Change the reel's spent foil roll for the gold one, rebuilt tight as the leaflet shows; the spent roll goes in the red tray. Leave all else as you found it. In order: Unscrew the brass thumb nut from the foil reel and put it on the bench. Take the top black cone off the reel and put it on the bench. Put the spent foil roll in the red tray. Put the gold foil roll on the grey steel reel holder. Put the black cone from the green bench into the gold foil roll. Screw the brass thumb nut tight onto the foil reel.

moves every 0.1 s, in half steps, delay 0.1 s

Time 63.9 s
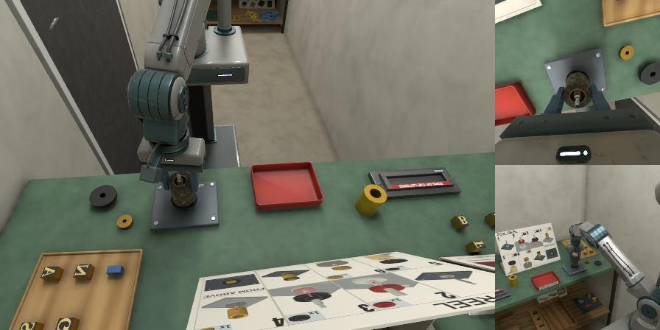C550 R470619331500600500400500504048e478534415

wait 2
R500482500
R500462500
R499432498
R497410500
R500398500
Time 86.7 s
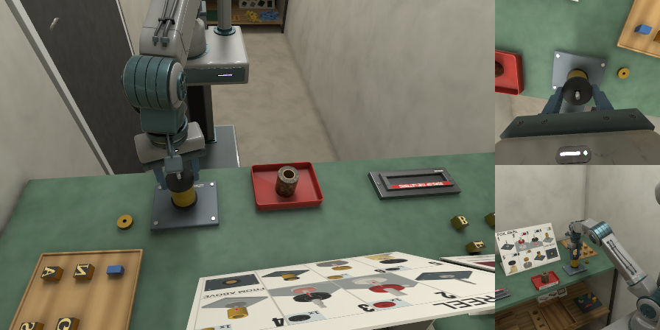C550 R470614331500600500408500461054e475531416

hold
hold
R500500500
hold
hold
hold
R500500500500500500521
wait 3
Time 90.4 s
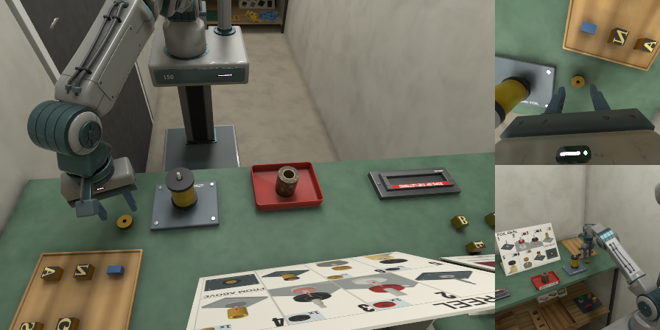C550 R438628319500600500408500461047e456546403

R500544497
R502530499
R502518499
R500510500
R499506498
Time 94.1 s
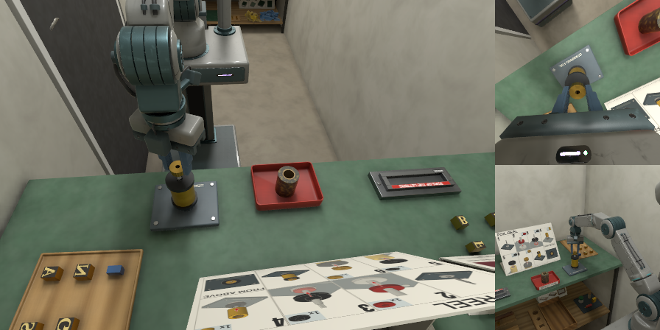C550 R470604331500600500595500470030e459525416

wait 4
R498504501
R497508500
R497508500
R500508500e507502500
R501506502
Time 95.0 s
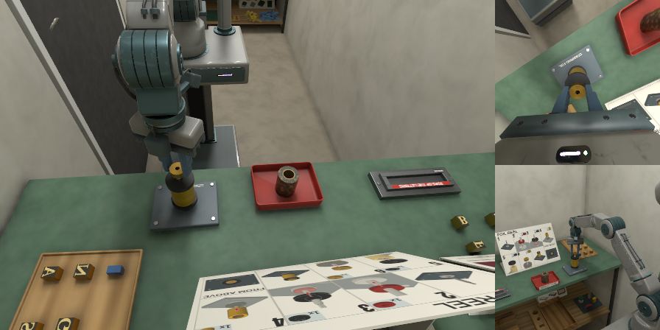C550 R470605331500600500595500470030e459525416

R501506502
R500506500
R500510500
R500510500
R500510500
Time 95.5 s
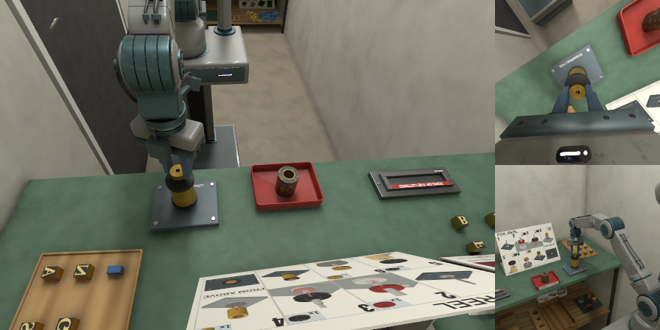C550 R470607331500600500595500470030e459526416

R500510500
R500510500
R501506502
hold
hold
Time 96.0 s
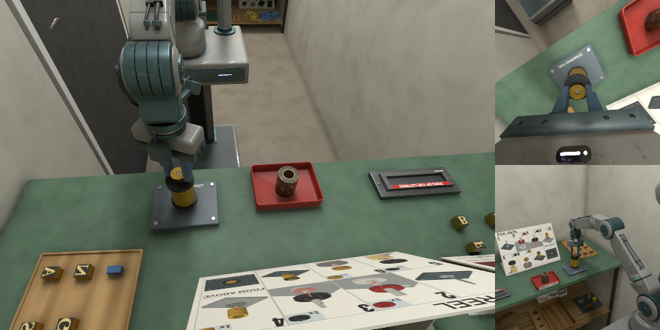C550 R469609331500600500595500470030e459526415

R500500500
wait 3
R500502500500544500504
R500504500500588500500
R500506500500610500500
R500506500500612500500
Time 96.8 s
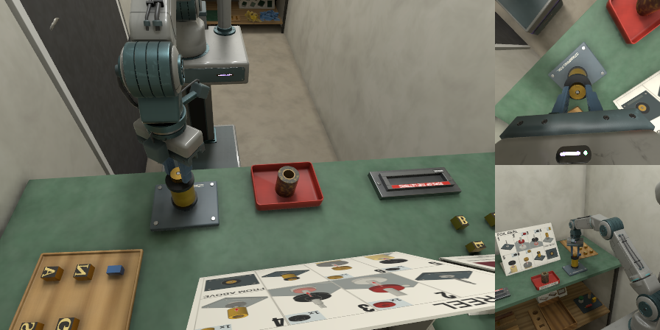C550 R470609331500600500583500444030e461526416

R500504500500614500500
R500504500500614500500e531506502
R500504500500614500500
R498504501501614502500
R498504501502614499500
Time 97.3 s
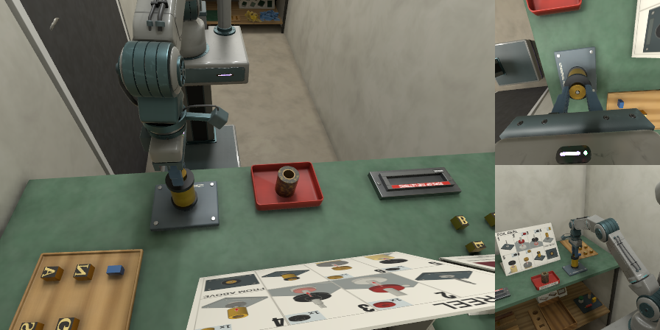C550 R470609331500600500489500401030e469527416

R500504503502614499500
R500504503500614500500e531510502
R500504503501614502500
R500504503503614500500
R500506503502614499500
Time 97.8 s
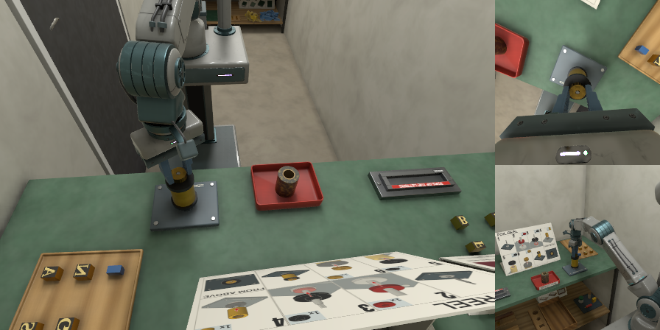C550 R470609331500600500415500447030e474529417

R500506503500614500500
R501506504502614499500
R501506504502614499500e530518500
R501506504503614500500
R501506504503614500500
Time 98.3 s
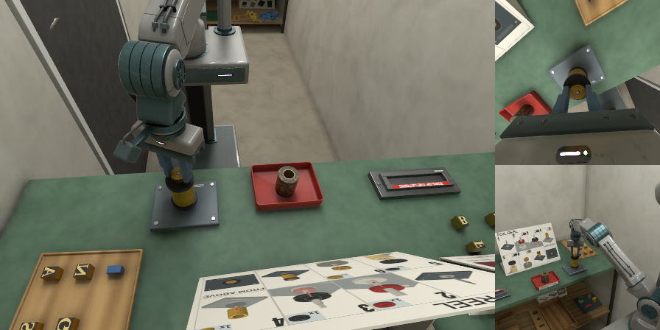C550 R470609331500600499409501542030e480532417

R501506504502614499500
R501506504502614499500
R502506503502614499500
R502506503502614499500e526522498
R502506503502614499500
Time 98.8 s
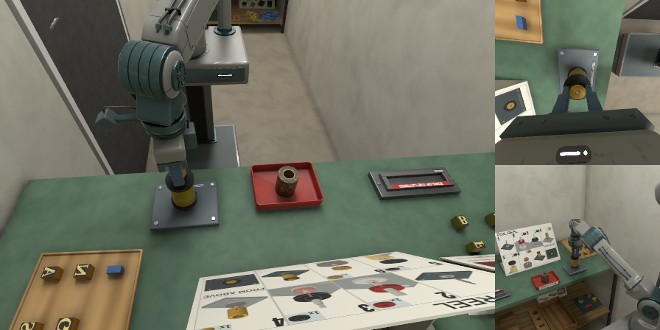C550 R470609331500600499496501600030e486537417

R501506502500614500500
R501506502500614500500
R501506502502614499500
R501506502500606500500e519524496
R501506502500570500500
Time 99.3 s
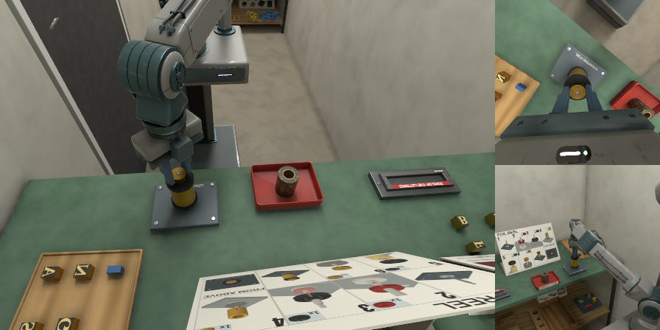C550 R469609331500600500575500566030e490540416

hold
hold
hold
R500500500500500500500
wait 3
R500502500500498500514
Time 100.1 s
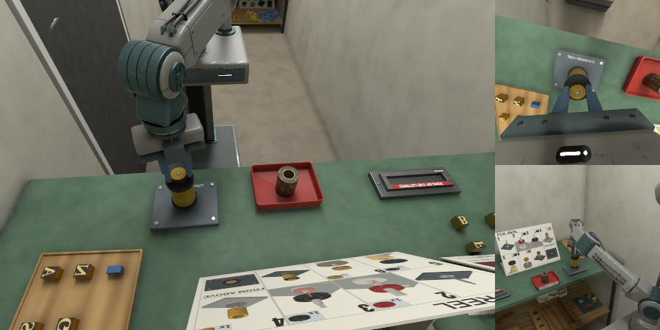C550 R469609331500600500592500539030e492542416

R501504502500490500510
R501504502500452500500
R500502500500412500500
R499500498500388500500
R500500500500382500500e483484500
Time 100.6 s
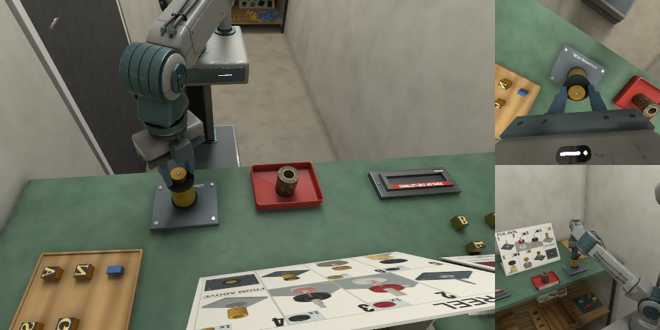C550 R470610331500600500568500573040e491541417

R500498500500380500500
R500500500500380500500
R499498498500382500500
R497500500500382500500e482486499
R500498500500382500500
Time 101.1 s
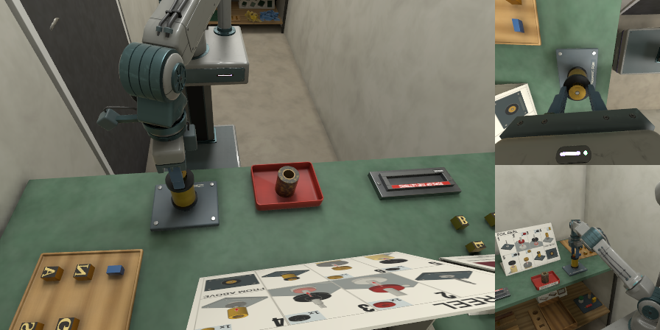C550 R470610331500600500471500596040e485536417

R501500502500380500500
R500498500500380500500
R498498501500382500500
R500500500500382500500
R500500500500382500500e479490498
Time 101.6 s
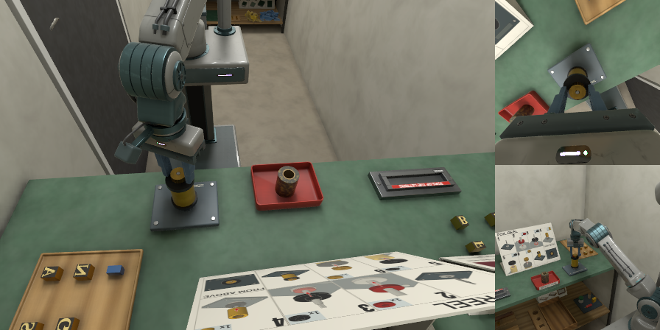C550 R470610331500600500403500523040e479532417

R500500500500382500500
R499500498500382500500
R499498498500380500500
R499500498500380500500
R500500500500382500500e480492500
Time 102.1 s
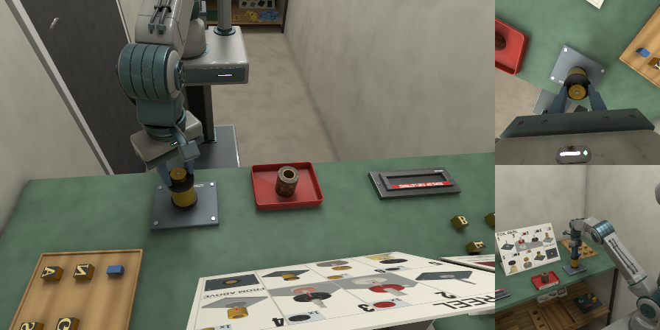C550 R469610331500600500431500427040e473529416

R498500501500382500500
R501500502500382500500
R500500500500382500500
R500500500500382500500
R500498500500380500500
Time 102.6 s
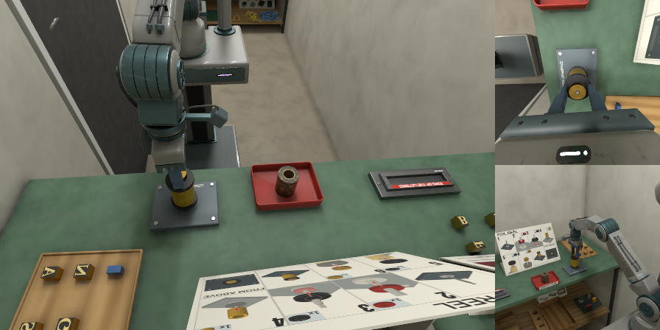C550 R469610331500600501528501404040e466527416

R498498501500380500500
R498498501499386498484e478496501
R500500500499414498500
R503500500500452500500
R500500503500518500500
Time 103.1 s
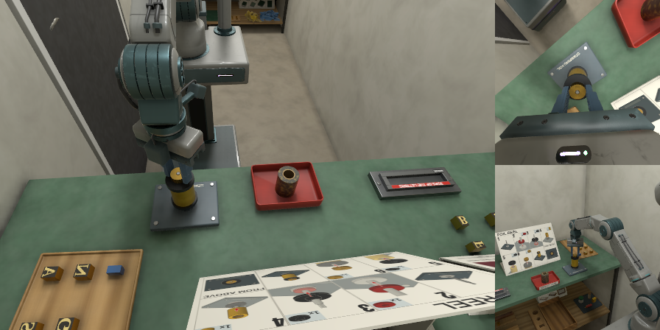C550 R469609331500600500593500462031e460526415

R500502503500578500500
R501502502500612500500
R501502502500620500504
R501502502500622500500
R501502502500622500500
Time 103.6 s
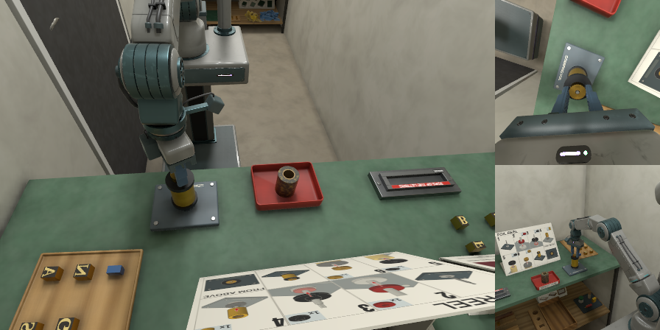C550 R469610331500600500534500406031e465527416

R501502502500620500500e533508501
R503502500500620500500
R501502502500618500500
R501502502500618500500
R500502500500618500500
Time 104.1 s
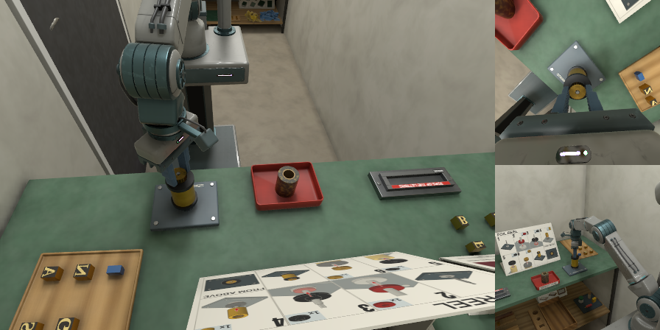C550 R469610331500600500444500417031e471528416

R500500500500620500500e530512500
R500500500500620500500
R500500500500620500500
R500500500500618500500
R500500500500618500500e527516500
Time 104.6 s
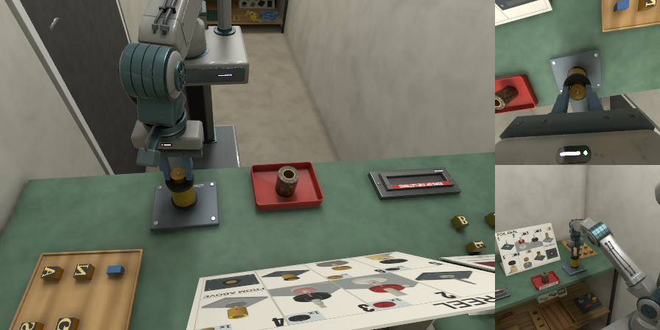C550 R470610331500600500400500508031e477531417

R500500500500618500500
R500500500500620500500
R500500500500620500500
R500500500500618500500e527520500
R500500500500618500500
